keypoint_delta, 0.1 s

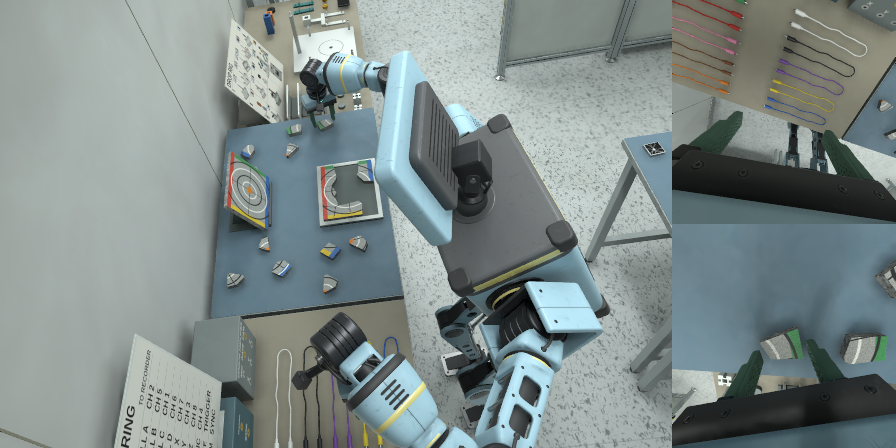R -238 1270 1381, 0 100 1, -93 0 -37, 61. L -112 986 330, 1 100 0, -19 0 98, 110. Base. Camera 2158, -12 80 58, 99 15 0

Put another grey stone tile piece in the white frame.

R500505500 L500500500
